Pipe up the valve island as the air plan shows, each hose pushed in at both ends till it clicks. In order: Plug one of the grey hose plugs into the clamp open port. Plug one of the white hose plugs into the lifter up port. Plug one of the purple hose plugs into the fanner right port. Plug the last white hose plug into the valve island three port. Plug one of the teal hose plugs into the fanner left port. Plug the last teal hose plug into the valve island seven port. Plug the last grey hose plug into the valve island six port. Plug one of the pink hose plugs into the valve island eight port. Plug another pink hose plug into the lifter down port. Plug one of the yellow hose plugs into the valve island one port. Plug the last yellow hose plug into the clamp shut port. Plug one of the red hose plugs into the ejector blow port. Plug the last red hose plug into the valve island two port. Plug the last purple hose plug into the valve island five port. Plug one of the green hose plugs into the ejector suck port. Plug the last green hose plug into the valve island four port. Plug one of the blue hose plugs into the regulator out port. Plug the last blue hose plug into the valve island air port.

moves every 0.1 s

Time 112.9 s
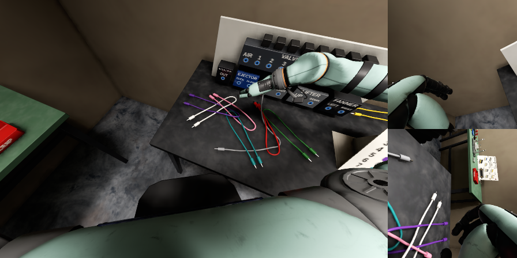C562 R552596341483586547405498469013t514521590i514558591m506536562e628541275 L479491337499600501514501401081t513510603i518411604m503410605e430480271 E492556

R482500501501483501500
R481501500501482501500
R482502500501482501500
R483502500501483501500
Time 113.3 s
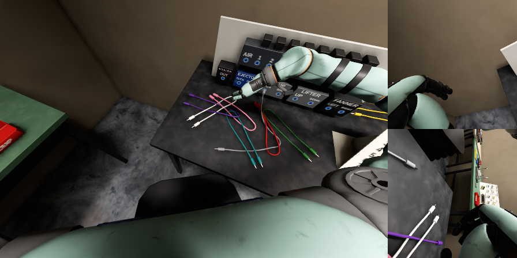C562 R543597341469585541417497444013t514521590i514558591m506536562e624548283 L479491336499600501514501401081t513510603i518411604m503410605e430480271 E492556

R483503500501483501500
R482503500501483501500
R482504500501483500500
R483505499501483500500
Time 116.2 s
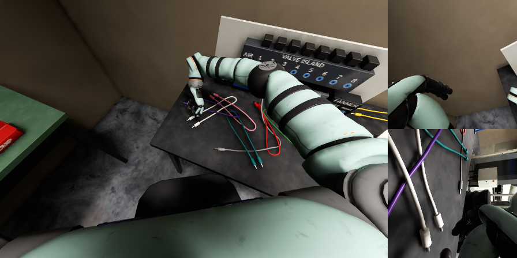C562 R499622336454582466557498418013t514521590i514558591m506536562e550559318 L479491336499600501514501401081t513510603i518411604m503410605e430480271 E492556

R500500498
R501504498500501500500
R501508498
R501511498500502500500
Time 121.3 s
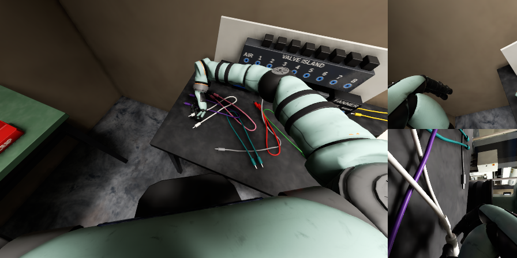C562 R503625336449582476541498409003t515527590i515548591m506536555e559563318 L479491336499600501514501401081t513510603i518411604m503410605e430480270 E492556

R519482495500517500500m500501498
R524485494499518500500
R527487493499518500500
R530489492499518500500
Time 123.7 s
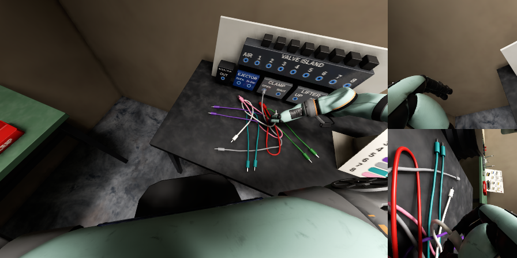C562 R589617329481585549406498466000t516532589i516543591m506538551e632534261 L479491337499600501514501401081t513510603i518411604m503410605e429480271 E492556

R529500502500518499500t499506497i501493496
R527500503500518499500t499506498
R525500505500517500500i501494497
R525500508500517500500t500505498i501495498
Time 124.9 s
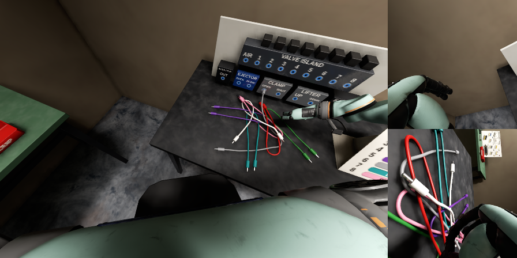C562 R603617332496585552400498496000t515533590i517541591m506537552e631529259 L479491337499600501514501401081t513510603i518411604m503410605e429480271 E492556

R495481498t500497500i499504499m500499505
R491470496t499490502i498513501m500499507
R486462495t499489500i498515501m499500507
R482459494499501500500t499491500i497512501m499500505
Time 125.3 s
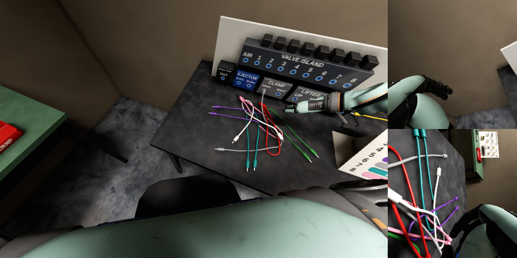C562 R599604331497585552400498496008t514524590i516554591m505537560e628518257 L479491337499600501514501401081t513510603i518411604m503410605e429480271 E492556

R479459494498502500500i498506500m500500503
R477460494496502501500m500500502
R475461494495502501500
R473464494495503501500
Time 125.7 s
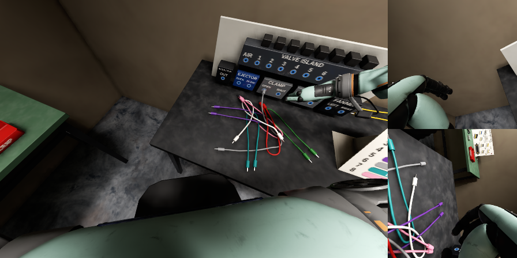C562 R588587328499588547400498501013t514522590i514558591m505536562e620502253 L479491337499600501514501401081t513510603i518411604m503410605e429480271 E492556

R471466494496503501500
R469467493496503500500
R468468493495503500500e484483492
R467470494495503501500e491490491
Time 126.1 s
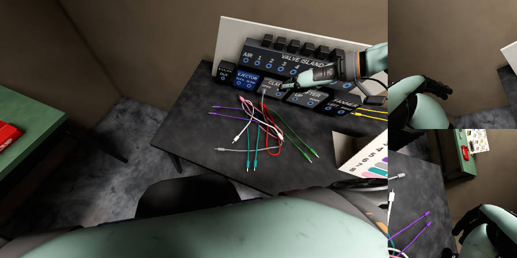C562 R575573325501592540400499506013t514522590i514558591m505536562e611492249 L479491337499600501514501401081t513510603i518411604m503410605e430480271 E492556

R466472494496503501500e493493493
R467475493497502501500e494494495
R470479494497502501500e495496497
R475484495497502501500e497498500
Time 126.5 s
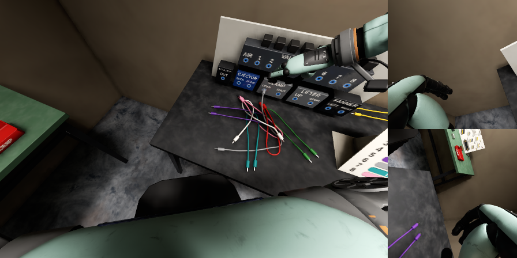C562 R563564323503593536400499510013t514522590i514558591m505536562e607488247 L479491337499600501514501401081t513510603i518411604m503410605e430480271 E492556

R481488496498501501500e499499501
R488492497e501500501
Re502501501
R499498498
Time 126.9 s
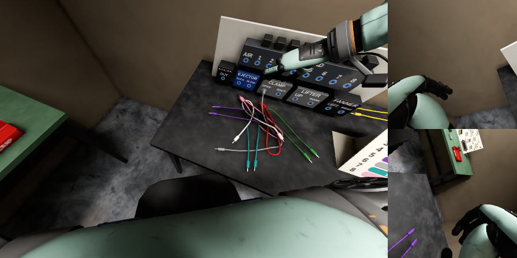C562 R557561322502594534401499511013t514522590i514558591m505536562e606488246 L479491337499600501514501401081t513510603i518411604m503410605e430480271 E492556

hold
hold
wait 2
R498498499
hold
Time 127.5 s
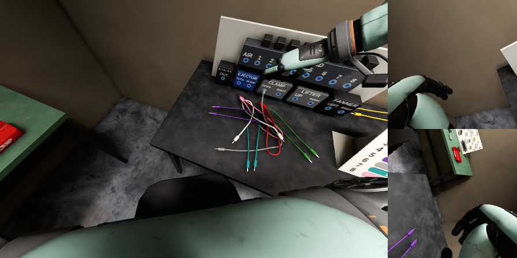C562 R557561322502594534401498511013t514522590i514558591m505536562e606488246 L479491337499600501514501401081t513510603i518411604m503410605e430480271 E492556

hold
R499499499
B499497495
B497491482
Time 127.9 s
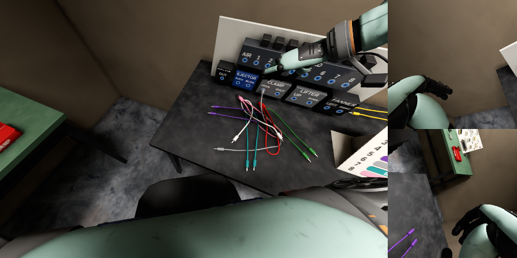C562 R557561322502594534401499511013t514522590i514558591m505536562e607488247 L479491337499600501514501401081t513510603i518411604m503410605e430480271 E492556

B494484467
B490477454
B488471443
B486467436
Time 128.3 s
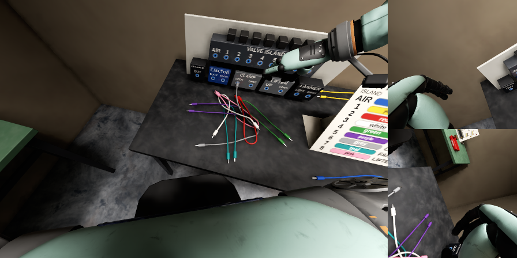C562 R557561322502594534401498511013t514522590i514558591m505536562e605488249 L480491336499600501514501401081t513510603i518411604m503410605e427480269 E492556

B485466432
B486466432
B487468436
B488472444
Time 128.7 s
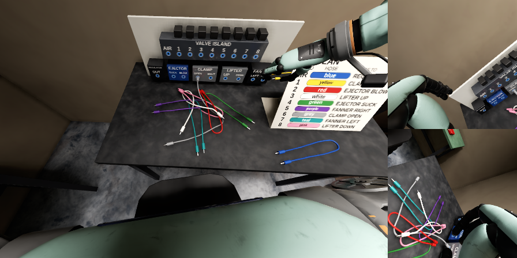C562 R557561322502594534401498511013t514522590i514558591m505536562e603488249 L479491336499600501514501401081t513510603i518411604m503410605e426480270 E492556

B490478454
B493484468
B497492484
B500496491
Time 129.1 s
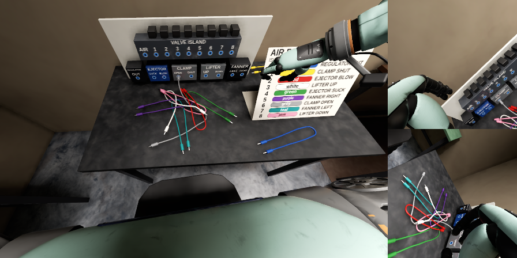C562 R556561322502594534401498511013t514522590i514558591m505536562e604488248 L479491337499600501514501401081t513510603i518411604m503410605e427480272 E492556

B502492485
B503484471
B504477456
B505471445
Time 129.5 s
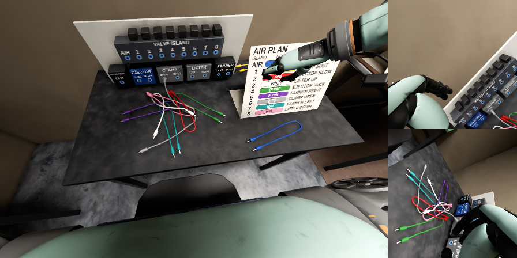C562 R558561322503594534401499511013t514522590i514558591m505536562e607488248 L480491337500600501514501401081t513510603i518411604m503410605e430480269 E492556

B506466437
B506463432
B506464432
B506466435
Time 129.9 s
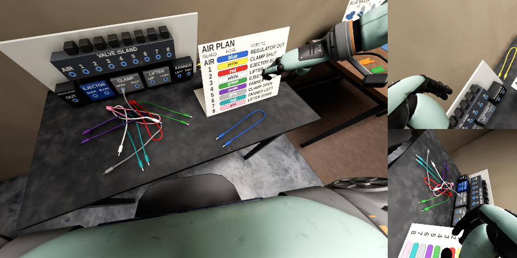C562 R557561322502594534401498511013t514522590i514558591m505536562e603488248 L479491336499600501514501401081t513510603i518411604m503410605e426480268 E492556

B505469442
B504474452
B504481464
B502489479
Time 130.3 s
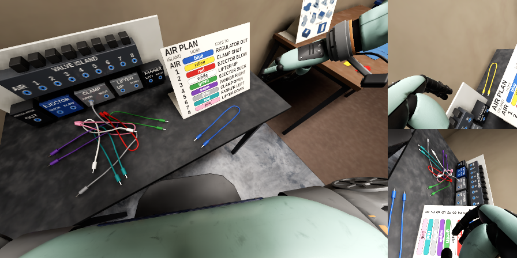C562 R556561322502594534401498511013t514522590i514558591m505536562e604488247 L479491336498600501514501401081t513510603i518411604m503410605e427480270 E492556

hold
hold
hold
hold
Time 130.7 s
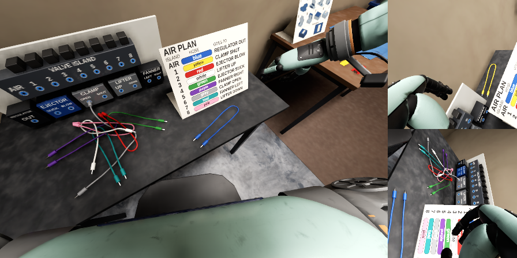C562 R557561322502594534401499511013t514522590i514558591m505536562e607487247 L479491337499600501515501401081t513510603i518411604m503410605e430480271 E492556

hold
hold
hold
hold
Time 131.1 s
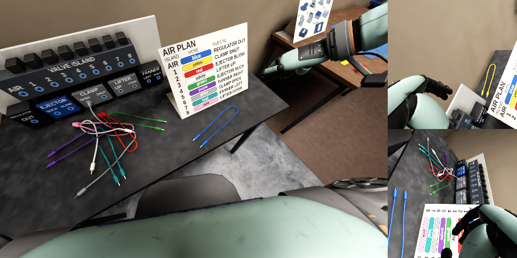C562 R557561322502594534401498511013t514522590i514558591m505536562e606488247 L479491337499600501514501401081t513510603i518411604m503410605e429480271 E492556

hold
hold
E505500
E526500
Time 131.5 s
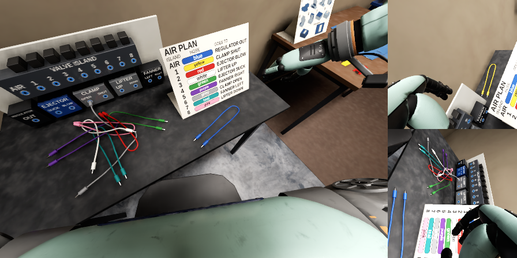C562 R558561321503594534401498512013t514522590i514558591m505536562e607488245 L481491337499600501513501401081t513510603i518411604m503410605e431480272 E493556

E558500
E590500
E609500
E610500
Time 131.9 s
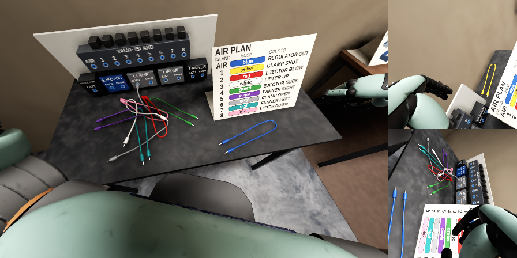C562 R583561299513594531410498543013t514522590i514558591m505536562e605488212 L515491338499600501481501402081t513510603i518411604m503410605e446480293 E511556

E591500
E558500
hold
hold
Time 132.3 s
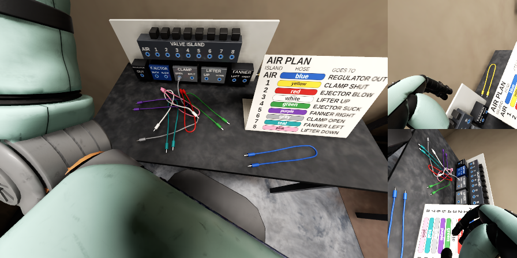C561 R601562270522594526428498569013t514522590i514558591m505536562e594488180 L548491329500600501451501413081t513510603i518411604m503410605e469480307 E530556

hold
hold
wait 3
Li499500500m500504500
Li498500500m500524497
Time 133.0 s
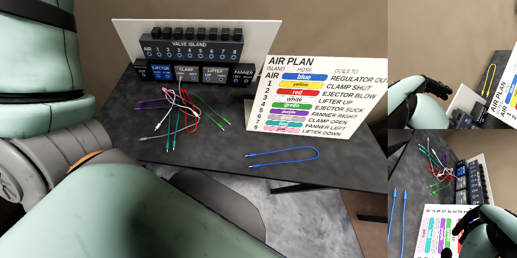C561 R601562269522594526428498569013t514522590i514558591m505536562e594488179 L548491328500600501451501413081t513510603i517411604m503413605e469480307 E530556

Li496500500m501545480
Li496500500m501544466
Lm501526463
Lm500509477
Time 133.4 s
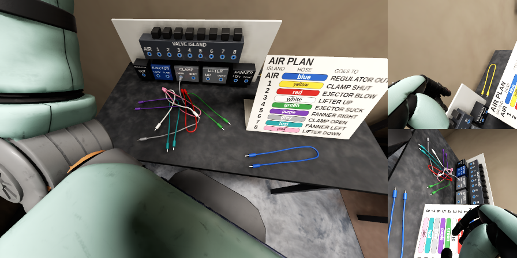C561 R601562269522594526428498569013t514522590i514558591m505536562e594488179 L548491328500600501451501413061t513510603i513412604m505462569e469480307 E530556

Lm501502490
Lm500501496
hold
L499499500
L501499503501500498500
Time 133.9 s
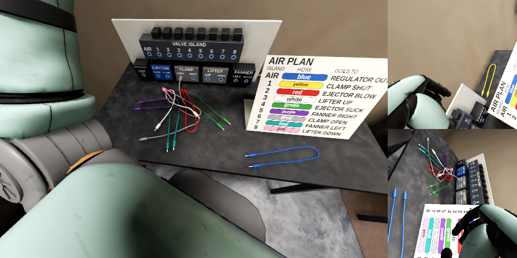C561 R601562269522594526428498569013t514522590i514558591m505536562e594488179 L549491328500600501451501413060t513511603i513412604m505463562e469480307 E530556

L504499507502499495500
L507499511503499492500
L510498515505500490500e497504506
L513497519507500488500e496504507
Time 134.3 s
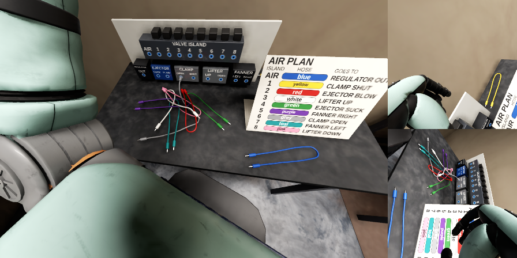C561 R601561269522594526428498569013t514522590i514558591m505536562e594488179 L553491334510599506452510413060t513511603i513412604m505463562e469482309 E530556

L515495522508501486500e496507510
L517493524511503484500e495509512
L519490526514505482500e493511513
L519487525516508481500e492511514
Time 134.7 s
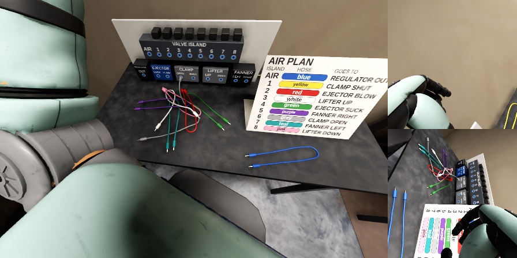C561 R601562269522594526428498569013t514522590i514558591m505536562e594488179 L562489345533592521454535419060t513511603i513412604m505463562e467485314 E530556

L518484524519511481500e491513515
L517481519523515482500e490514516
L516481513526518484500e490515516
L513484505528521486500e489516516
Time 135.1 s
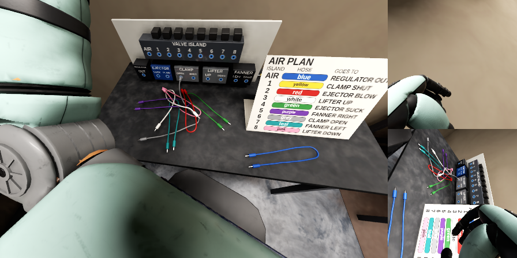C561 R601562269522594526428498569013t514522590i514558591m505536562e594488179 L571481354560570538452570447060t513511603i513412604m505463562e463491320 E530556

L510490495531524489500e488518516
L506497486533527492500e488518516
L501508479533529496500e488519515
L496521473534530501500
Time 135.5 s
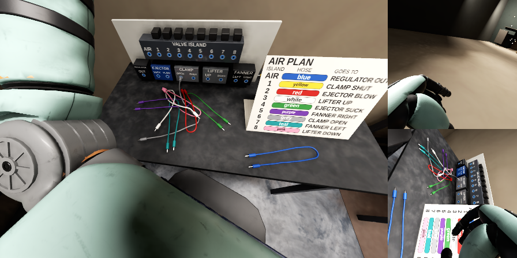C561 R601561269522594526428498569013t514522590i514558591m505536562e594488179 L575479349582543537451587506060t513511603i513412604m505463562e457498326 E530556

L490536470534531506500e488520513
L483548469533532510500e487518512
L475560472531532514500e487518510
L467568477528532517500e488517509
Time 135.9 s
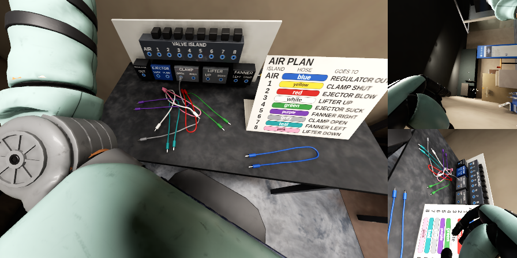C561 R601561269522594526428498569013t514522590i514558591m505536562e594488179 L569500335589542517459561567060t513511603i513412604m505463562e451506331 E530556

L460573484525530521500e489516508
L453572490522528523500e489514506
L448571495519526525500e491514505
L445565500516524527500e492513504
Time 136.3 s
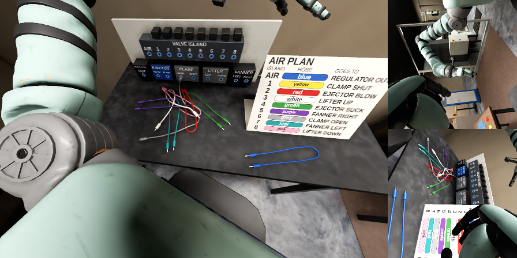C561 R601561269522594526428498569013t514522590i514558591m505536562e594488179 L549533330575566500480522596060t513511603i513412604m505463562e444513334 E530556

L444556504512520527500e493511504
L445548506509517526500e493509503
L448539507507514525500e494508502
L453531507506511523500e496508502
